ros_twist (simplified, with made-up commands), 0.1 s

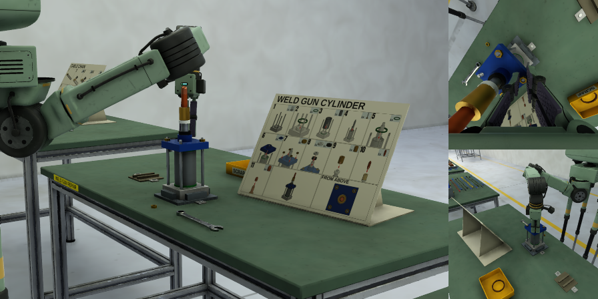R 692 108 174, -10 -10 -99, 68 72 -15, 13. Base. Camera -193 -1353 408, 56 81 -17, 82 -57 0

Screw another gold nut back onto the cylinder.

twist: {linear: {x: 0.008, y: 0.011, z: -0.002}, angular: {x: -0.21, y: -0.28, z: -2.27}}
gripper: {position: 0.010}
cmd_vel: {linear: {x: 0.000, y: 0.000}, angular: {z: 0.00}}
